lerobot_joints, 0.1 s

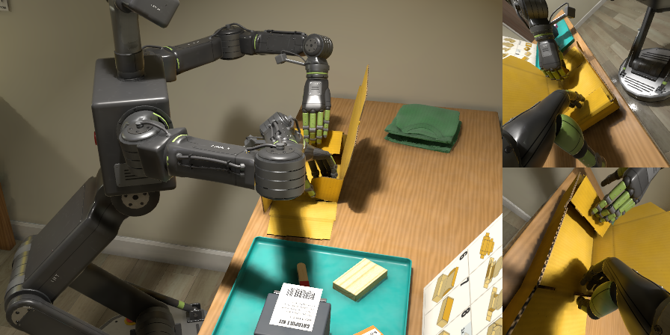R joints 98 43 -105 127 50 -65 41, 445 -110 873, 23 -29 -93, 68 73 -6, 20, tips 15 27 123, 23 63 125, 4 63 125, -12 64 121, -27 69 109. L joints 89 37 -81 83 111 -84 -63, 493 133 921, 9 15 -98, 32 93 18, 96, tips 15 16 120, 21 -110 122, 4 -101 125, -12 -111 119, -28 -108 100. Torso joints 335. Base. Camera 67 -1422 1732, 14 85 -50, 98 -17 -2
{"right_j1.pos": 98.5, "right_j2.pos": 43.2, "right_j3.pos": -105.4, "right_j4.pos": 127.1, "right_j5.pos": 50.3, "right_j6.pos": -64.7, "right_j7.pos": 40.7, "right_grip.pos": 21, "right_thumb_x.pos": 15.1, "right_thumb_y.pos": 27.5, "right_thumb_z.pos": 123.4, "right_index_x.pos": 22.6, "right_index_y.pos": 63.1, "right_index_z.pos": 125.3, "right_middle_x.pos": 4.3, "right_middle_y.pos": 62.7, "right_middle_z.pos": 124.8, "right_ring_x.pos": -12.4, "right_ring_y.pos": 63.9, "right_ring_z.pos": 121.2, "right_little_x.pos": -27.1, "right_little_y.pos": 68.7, "right_little_z.pos": 108.8, "left_j1.pos": 89.2, "left_j2.pos": 36.6, "left_j3.pos": -81.4, "left_j4.pos": 83.4, "left_j5.pos": 111.3, "left_j6.pos": -83.5, "left_j7.pos": -63.0, "left_grip.pos": 100, "left_thumb_x.pos": 15.1, "left_thumb_y.pos": 16.5, "left_thumb_z.pos": 120.4, "left_index_x.pos": 21.1, "left_index_y.pos": -110.0, "left_index_z.pos": 122.1, "left_middle_x.pos": 4.2, "left_middle_y.pos": -101.1, "left_middle_z.pos": 125.4, "left_ring_x.pos": -12.1, "left_ring_y.pos": -111.0, "left_ring_z.pos": 119.4, "left_little_x.pos": -28.1, "left_little_y.pos": -108.0, "left_little_z.pos": 99.8, "t1.pos": 335.4, "forward.pos": 0.0, "left.pos": 0.0, "turn_left.pos": 0.0}

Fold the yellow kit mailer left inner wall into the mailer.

{"right_j1.pos": 98.4, "right_j2.pos": 43.3, "right_j3.pos": -105.3, "right_j4.pos": 127.1, "right_j5.pos": 50.3, "right_j6.pos": -64.6, "right_j7.pos": 40.8, "right_grip.pos": 20, "right_thumb_x.pos": 15.1, "right_thumb_y.pos": 28.5, "right_thumb_z.pos": 124.4, "right_index_x.pos": 21.0, "right_index_y.pos": 62.8, "right_index_z.pos": 125.3, "right_middle_x.pos": 4.3, "right_middle_y.pos": 62.9, "right_middle_z.pos": 124.8, "right_ring_x.pos": -12.3, "right_ring_y.pos": 64.0, "right_ring_z.pos": 121.1, "right_little_x.pos": -27.1, "right_little_y.pos": 67.7, "right_little_z.pos": 108.8, "left_j1.pos": 89.2, "left_j2.pos": 36.5, "left_j3.pos": -81.5, "left_j4.pos": 83.4, "left_j5.pos": 111.1, "left_j6.pos": -83.6, "left_j7.pos": -62.9, "left_grip.pos": 100, "left_thumb_x.pos": 15.2, "left_thumb_y.pos": 16.9, "left_thumb_z.pos": 120.1, "left_index_x.pos": 21.1, "left_index_y.pos": -109.9, "left_index_z.pos": 122.1, "left_middle_x.pos": 5.2, "left_middle_y.pos": -108.1, "left_middle_z.pos": 124.4, "left_ring_x.pos": -12.2, "left_ring_y.pos": -111.0, "left_ring_z.pos": 119.5, "left_little_x.pos": -28.1, "left_little_y.pos": -108.0, "left_little_z.pos": 99.8, "t1.pos": 335.4, "forward.pos": 0.0, "left.pos": -0.1, "turn_left.pos": 0.0}
